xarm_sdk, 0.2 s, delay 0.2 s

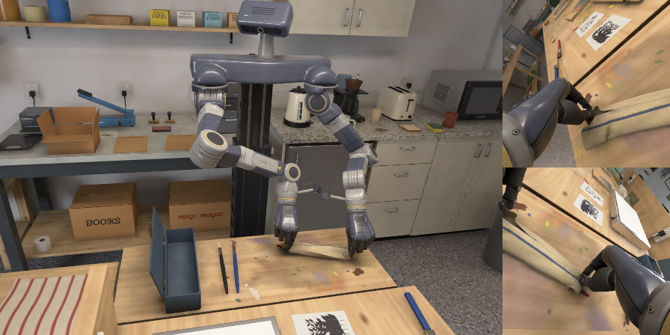R 440 15 35, 0 0 -100, 98 -22 0, 0, tips 15 40 125, 16 52 126, 6 45 63, -10 43 56, -22 42 51. L 519 203 40, 0 0 -100, -100 10 0, 0, tips 14 -39 125, 17 -52 126, 6 -45 63, -10 -43 56, -22 -42 51. Base. Camera 1336 -342 777, -87 21 -44, 21 98 5
right.set_servo_cartesian([440.4, 14.6, 35.1, 179.9, 0.1, 77.3])
right.set_gripper_position(0)
right.move_thumb(14.6, 39.9, 125.3)
right.move_index(16.5, 52.0, 125.8)
right.move_middle(6.2, 45.0, 62.8)
right.move_ring(-10.2, 43.3, 55.8)
right.move_little(-21.9, 41.8, 50.9)
left.set_servo_cartesian([519.4, 202.7, 40.1, -179.9, -0.1, -95.7])
left.set_gripper_position(0)
left.move_thumb(13.6, -39.2, 125.3)
left.move_index(16.6, -51.7, 125.7)
left.move_middle(6.3, -44.9, 62.6)
left.move_ring(-10.4, -43.1, 55.7)
left.move_little(-21.8, -41.7, 50.7)
base.move(0.0, 0.0, 0.0)

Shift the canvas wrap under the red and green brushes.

right.set_servo_cartesian([438.2, 14.2, 54.4, 179.8, 0.1, 77.3])
right.move_thumb(16.8, 55.8, 119.8)
right.move_index(19.2, 38.4, 120.3)
right.move_middle(6.2, 45.0, 62.7)
right.move_ring(-10.3, 43.0, 55.7)
right.move_little(-21.5, 41.7, 50.9)
left.set_servo_cartesian([501.6, 213.5, 66.5, -180.0, -0.1, -95.7])
left.move_thumb(16.6, -53.9, 120.4)
left.move_index(18.4, -38.0, 120.9)
left.move_middle(6.3, -44.6, 63.2)
left.move_ring(-10.6, -43.5, 55.4)
left.move_little(-21.1, -40.9, 51.4)
base.move(0.0, 0.1, 0.0)
